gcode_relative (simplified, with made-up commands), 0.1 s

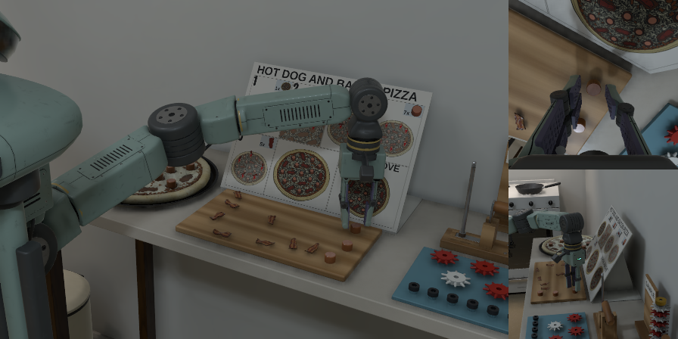R 731 -418 49, 0 0 -100, 42 -91 0, 32. Camera -501 -775 711, 82 39 -41, 44 -90 3

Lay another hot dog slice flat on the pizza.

G91 G1 X0.5 Y0.4 Z-2.2 A0.0 B0.0 C0.0 S14.1
